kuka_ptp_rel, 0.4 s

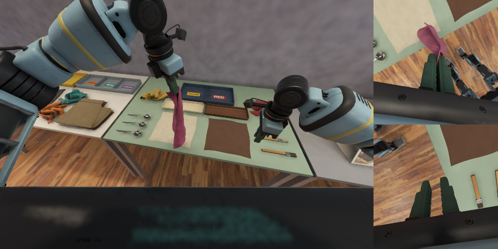R joints 70 56 -58 120 80 -104 -12, 380 -279 1035, 0 -1 -100, 94 -35 1, 16. L joints 104 22 -73 94 92 -97 21, 463 44 1196, 14 -17 -97, -79 -62 0, 2. Torso joints 514. Base. Head 0 49. Camera 94 0 1437, 66 0 -75, 0 -100 0

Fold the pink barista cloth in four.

R: PTP_REL {A1 -0.02, A2 0.07, A3 0.03, A4 0.06, A5 0.02, A6 0.02, A7 0.00}
L: PTP_REL {A1 0.17, A2 -0.08, A3 0.15, A4 -0.04, A5 0.28, A6 -0.26, A7 0.31}
L: GRIP(4.5)
